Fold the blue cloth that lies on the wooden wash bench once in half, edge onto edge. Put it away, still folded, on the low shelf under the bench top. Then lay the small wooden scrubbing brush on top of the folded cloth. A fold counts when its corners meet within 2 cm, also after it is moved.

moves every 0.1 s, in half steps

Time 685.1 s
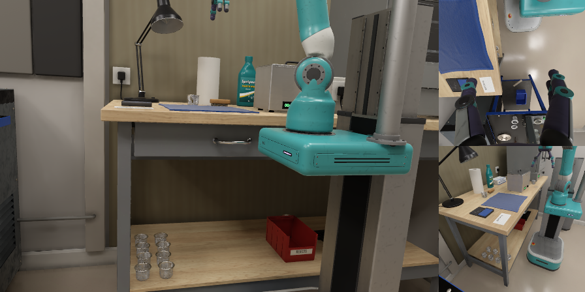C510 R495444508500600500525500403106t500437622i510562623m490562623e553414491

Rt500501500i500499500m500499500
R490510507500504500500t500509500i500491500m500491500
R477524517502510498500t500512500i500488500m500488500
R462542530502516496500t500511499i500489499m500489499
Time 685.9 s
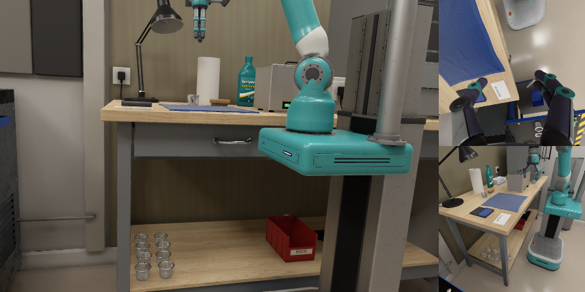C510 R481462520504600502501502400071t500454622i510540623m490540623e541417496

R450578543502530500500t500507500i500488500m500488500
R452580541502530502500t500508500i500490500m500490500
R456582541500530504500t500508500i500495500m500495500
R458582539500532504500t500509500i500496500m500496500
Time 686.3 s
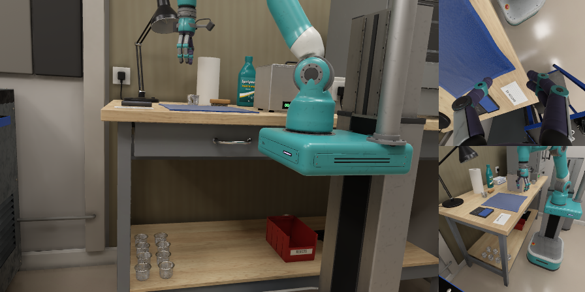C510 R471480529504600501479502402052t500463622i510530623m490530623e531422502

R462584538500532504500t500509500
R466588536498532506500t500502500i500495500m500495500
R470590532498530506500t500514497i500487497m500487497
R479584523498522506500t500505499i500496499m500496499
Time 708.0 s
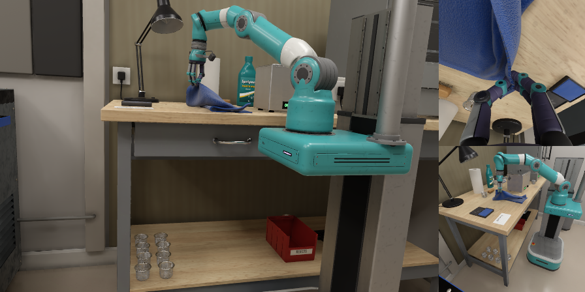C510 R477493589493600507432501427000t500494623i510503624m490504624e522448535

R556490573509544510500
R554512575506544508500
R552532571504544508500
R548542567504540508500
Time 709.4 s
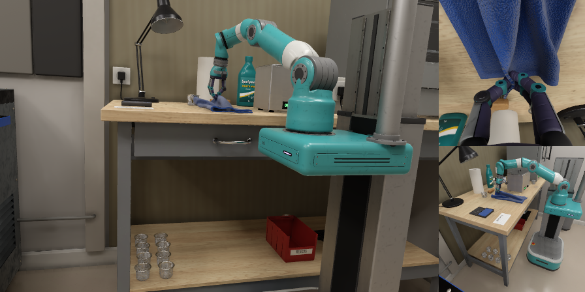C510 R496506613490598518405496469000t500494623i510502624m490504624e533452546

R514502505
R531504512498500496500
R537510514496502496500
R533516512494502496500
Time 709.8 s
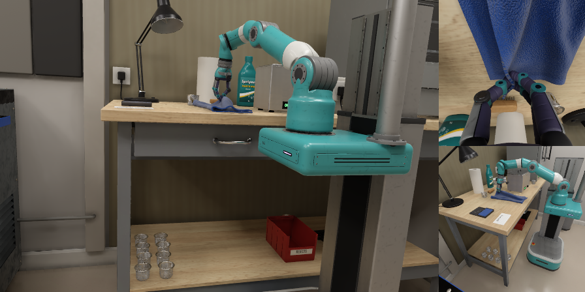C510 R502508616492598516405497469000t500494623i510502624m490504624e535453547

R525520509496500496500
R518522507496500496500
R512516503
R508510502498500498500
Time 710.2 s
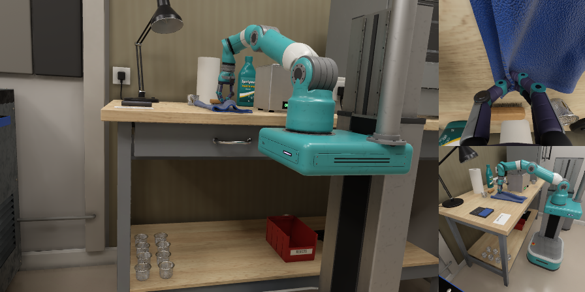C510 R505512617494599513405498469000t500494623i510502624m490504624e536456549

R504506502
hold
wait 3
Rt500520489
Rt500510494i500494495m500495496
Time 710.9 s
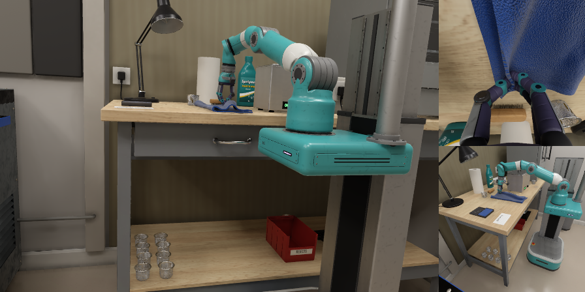C510 R506512617494599513405499469000t500494623i510502624m490504624e536457550

Rt500491499i500513499m500512500
Rt500477499i500526499m500524500
Rt500474500i500527500m500525500
Rt500481500
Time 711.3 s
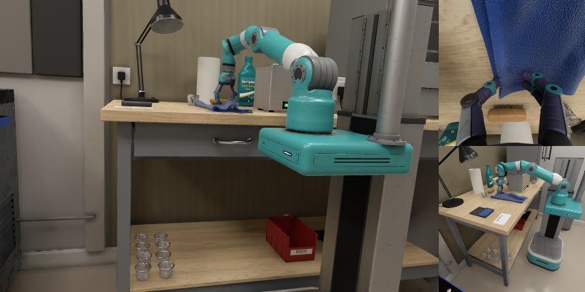C510 R506512617494599513405499469038t500473623i510525624m490525624e536457550

Rt500492499i500509499m500508499
Rt500498500i500502500
R500496500
R504474500504500502500
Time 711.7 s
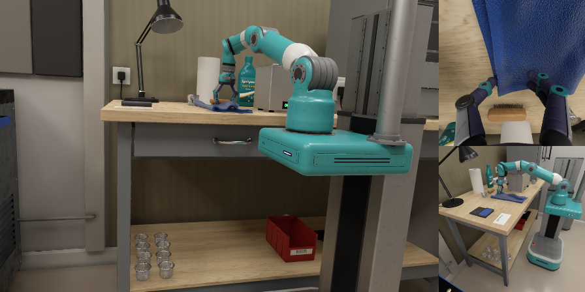C510 R506512617494599513405499469047t500469622i510530623m490530623e536457550

R510452497506504504500
R513444477506518504500
R513450453502538504500
R510468423494558504500
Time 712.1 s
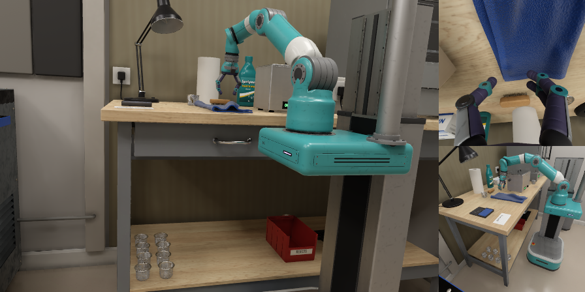C510 R508501610494598517401496489047t500469622i510530624m490530623e539443543

R506486403488572503500
R506496395486578503500
R506498393484580503500
R506498393484580503500
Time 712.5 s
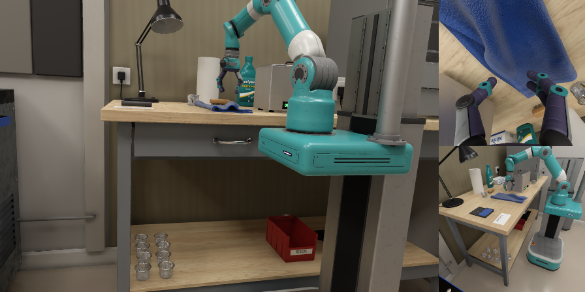C510 R509499588499600510411495545047t500469622i510529624m490530623e541429528

R506500395484580503500
R506506395486580503500
R508516401488578503500
R511528417492568502500
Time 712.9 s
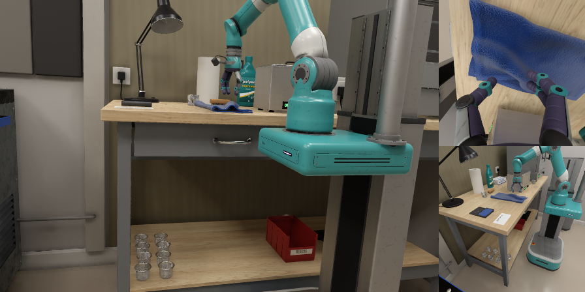C510 R511502566500600502449498586047t500469622i510529624m490530623e545421516

R512536435496556502500
R511532455500542500500
R508522471500528500500
R503512486500514500500
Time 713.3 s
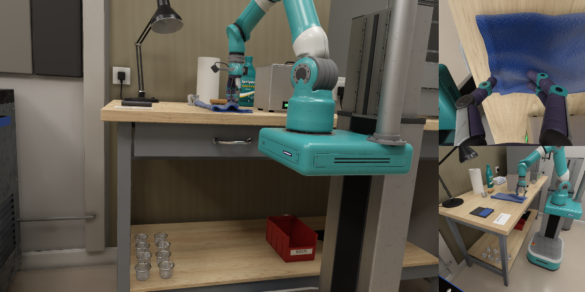C510 R513508558500600502475498597047t500469622i510529624m490530623e547418511

hold
hold
R500500500
R502500502500502500500t500496500i500505500m500504501
R510498507498508500500t500489500i500512500m500511501
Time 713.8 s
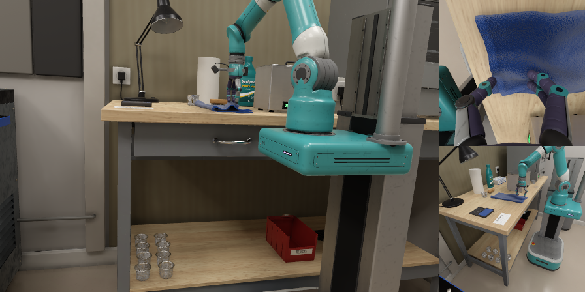C510 R513508558500600502477498597050t500467622i510532624m490532623e547418511

R523494515496516500500
R535490524496526500500
R544490531496532498500m500503499
R544502531496530498500
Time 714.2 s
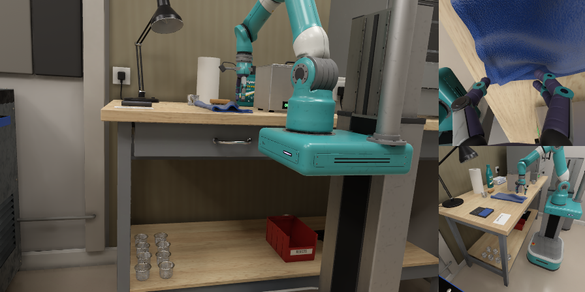C510 R521506563500600499496501600068t500458622i510541624m490540623e550418513

R540516530496524498500
R527532524498514498500
R517544517
R507536510
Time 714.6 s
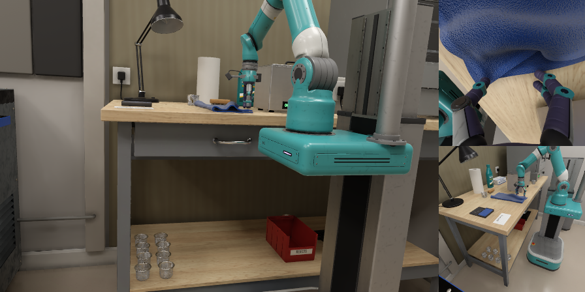C510 R527514567500600497505503600069t500458622i510541624m490541623e550421518

R502522504
R500512500
R500506500
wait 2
R500504500498500500500
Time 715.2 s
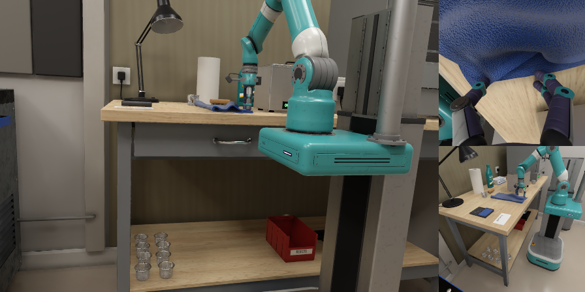C510 R527515568500600497505503600069t500458622i510541623m490541623e549422520

R500504500496500500500i500500499
R500506500496500500500
hold
hold
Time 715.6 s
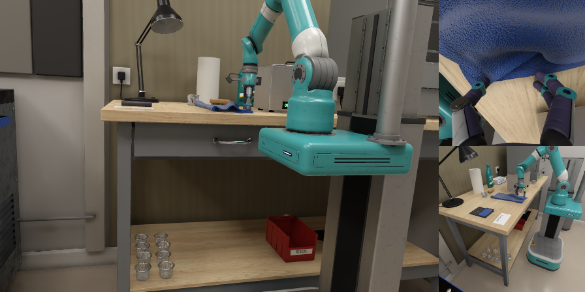C510 R527515568500600496505504600069t500457622i510541622m490541623e549422521

R500504498498498498500t500497500i500504501m500504500
R502504494500494498500t500491499i500510501m500509500
R504504492500494500500t500490499i500511501m500508500
R504504492500494500500t500490499i500511501
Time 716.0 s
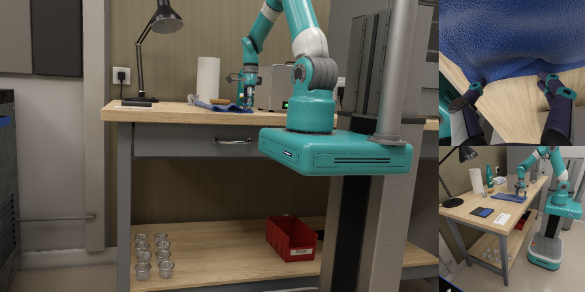C510 R527515567500600496501504600083t500451622i510547623m490548623e550421520

R502504494498494500500t500493499i500510500
R502506496498494500500
hold
Ri500505499
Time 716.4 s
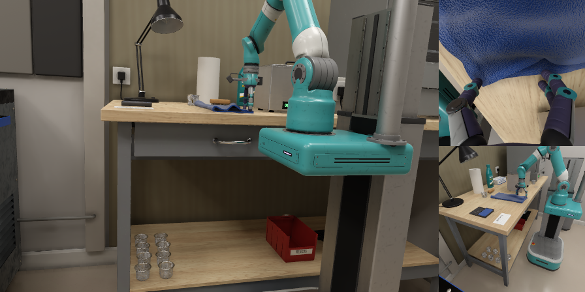C510 R528515566500600497498503600091t500446621i510552623m490549623e550421519

Rt500499500
Rt500500501i500503499
Rt500503501i500502500m500498500
Rt500506502i500499501m500497501
R500504496t500504501i500500501m500499501
R500504494500500500500t500499500i500502500m500505500
R500504492500502500500t500495500i500503500m500508500
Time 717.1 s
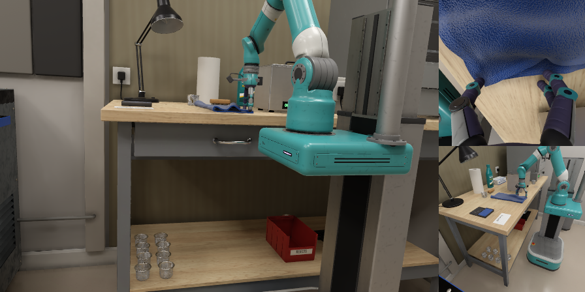C510 R528515565500600497498503600088t500449622i510554623m490548624e550421518

R500504492t500494500m500507499
Rt500494499
Rt500496499
Rt500497500m500501500
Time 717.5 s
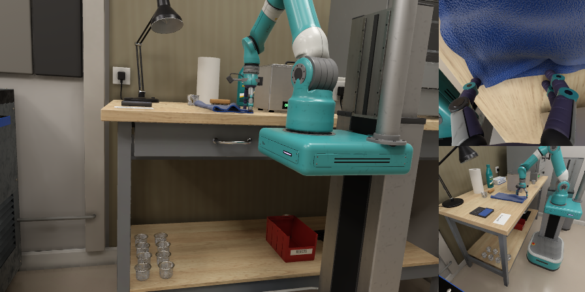C510 R528516564500600497499503600099t500443622i510557623m490555623e550420518

Rt500499500
Rt500501500
R498500500t500506500i500494501m500495500
R498486498t500513500i500487500m500488500
R496468496498498498500t500512500m500488500
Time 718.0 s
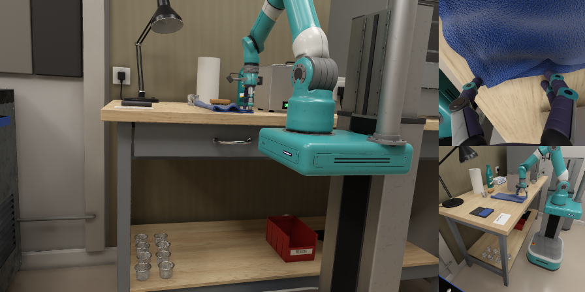C510 R527515564500600497499503600090t500447622i510552623m490551623e551420517

R490458493500478500500t500509500i500495500m500495500
R483460489500456500500t500504500i500499500
R481474485500440500500t500500502i500494501m500495501
R481490485500430502500t500496500i500496500m500497500
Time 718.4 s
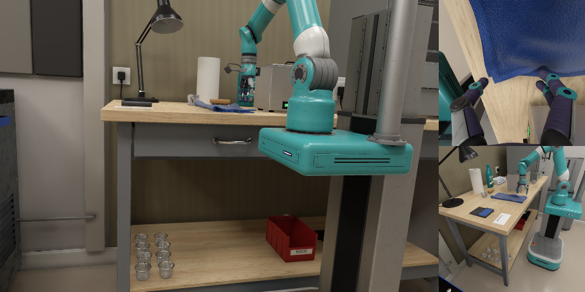C510 R524507562501600498471503596076t500455623i510545623m490545623e551418513

R483498483500424502500t500501500
R481498483500424502500i500498500m500498500
R481498483500424502500t500511500i500492500m500492500
R481498483502424502500t500502500i500498500m500498500
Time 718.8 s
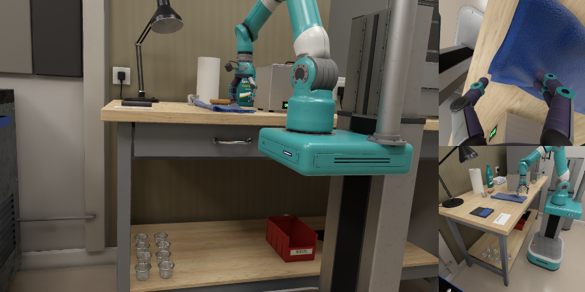C510 R520506559501600498424502566069t500457623i510540623m490540623e550418511

R483498483502424502500i500502500m500502500
R483498483500424502500
R481498483500426502500
R481502485500428502500
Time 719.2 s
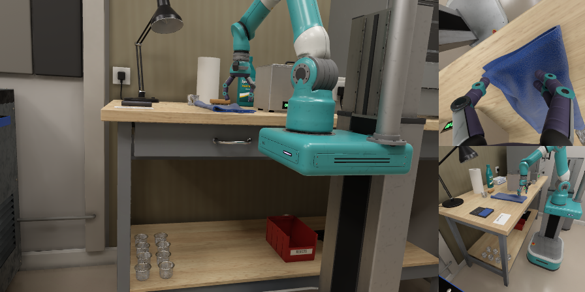C510 R516506555500600500401500515070t500457623i510542623m490542624e550417508

R487526487500446500500
R492550492500466500500
R496546496500484500500
R500528498
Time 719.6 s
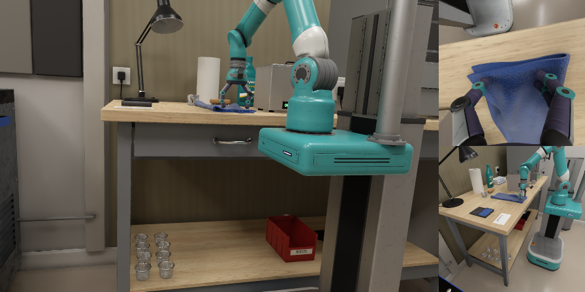C510 R514513553500600500401500486071t500457623i510542623m490542623e547418511

R500514500
R500508500
hold
R500504500500500500500
hold
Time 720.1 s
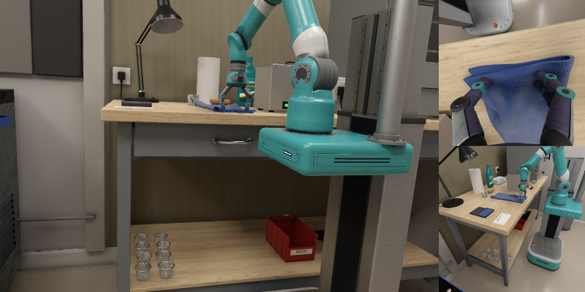C510 R514515553499600500401499486071t500457622i510542623m490542623e546419511

Rt500500499
R500502500t500499499i500501500m500502499
R500486500
R500468502500496500500t500499500
R507464514500472500500m500501500
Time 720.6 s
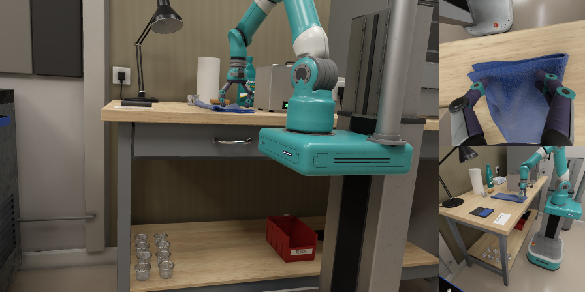C510 R514511554499600500402499482073t500456622i510543623m490544623e548418510

R512472525498446502500
R516486535498430502500m500499501
R516494537498424502500
R516498535498422502500
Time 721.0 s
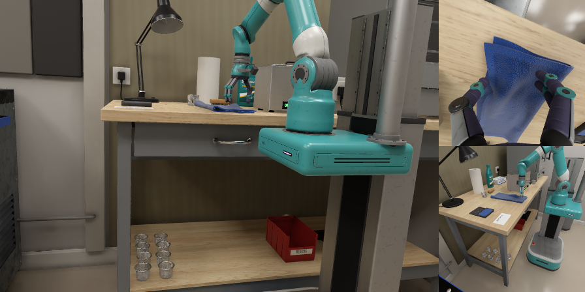C510 R518508561498600498423497436073t500456622i510543623m490543623e549419513

R516502535500424502500
R514520529500436502500
R509536521500452502500
R505536512500474500500
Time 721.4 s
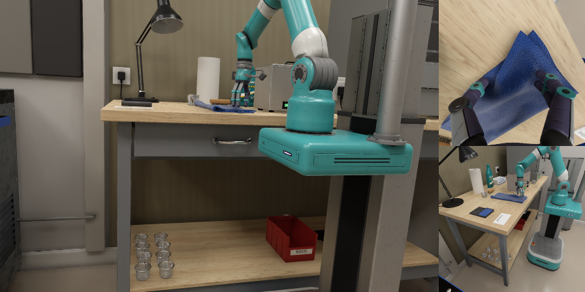C510 R520513566498600496456496410073t500455622i510543623m490543623e548421518

R502526504
R500514500
R500508500
hold
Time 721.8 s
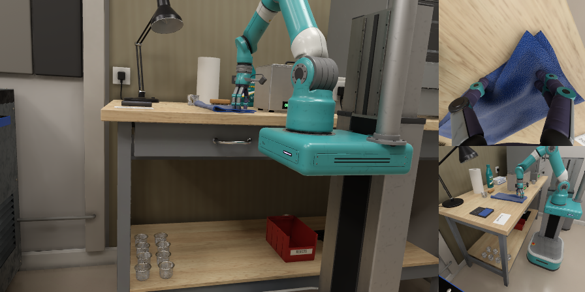C510 R521515567498600496458496410073t500456622i510543623m490543623e547422520

R500504500t500501501
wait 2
R500506500498500500500m500500499
R500506500494500502500
Ri500499500
hold
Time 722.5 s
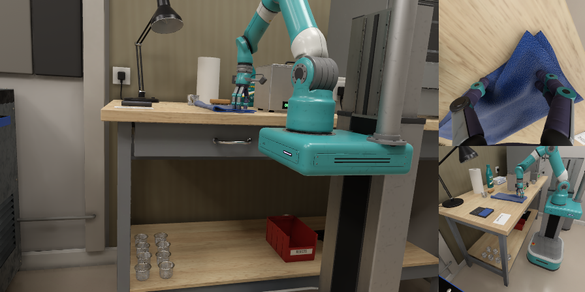C510 R521515567498600495458494410073t500456622i510543623m490543622e547422521

hold
R498506496t500491500i500509500m500508500
R498506494498500500500t500489500i500511500m500510501
R496506492500500500500t500489500i500511500m500511501
R496508492t500490499i500508500m500508500
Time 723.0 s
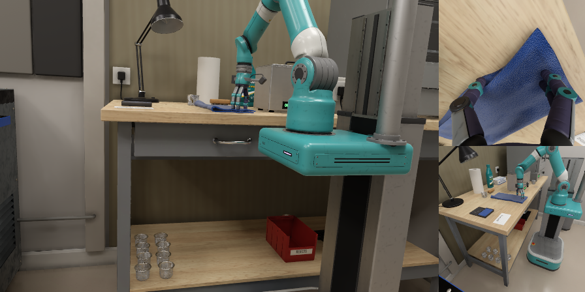C510 R520515566498600496458495409088t500450623i510552623m490552623e547422520

R498506492i500505499
R498506494t500494498
R498506496i500501499m500502499
Rt500506501i500499501m500499501
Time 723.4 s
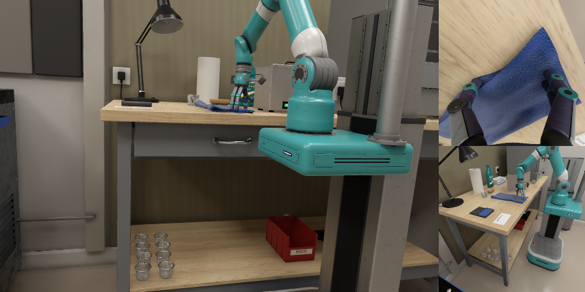C510 R520515564498600496458495409096t500444621i510554623m490555623e547422519

Rt500515502i500493502m500492502
Rt500523502i500487502m500486502
Rt500523501i500486502m500485502
hold
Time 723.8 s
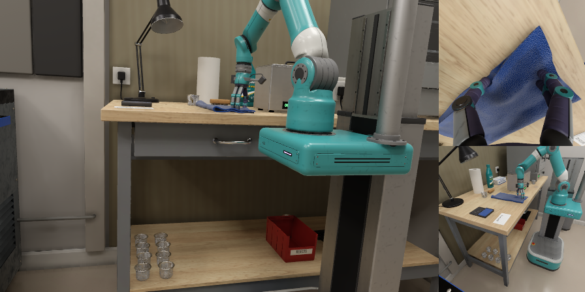C510 R520515565498600496458495409070t500461623i510544625m490545625e547422519

Rt500511500
Rt500502500i500498500m500498500
Rt500498500i500501499m500500499
Rt500496500m500501499
Rt500497500i500500499m500499499
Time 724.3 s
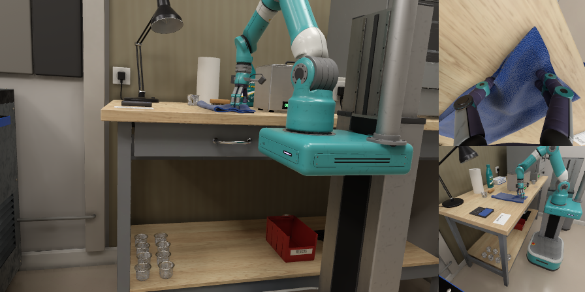C510 R520515564498600495458495409064t500465623i510543624m490544624e547422519

R500492500t500505499i500494499m500493499
R500474500500502500500t500512498i500488499m500487499
R498464496500526500500t500516497i500485499m500485499
R496462492500556498500t500517496i500484498m500484498
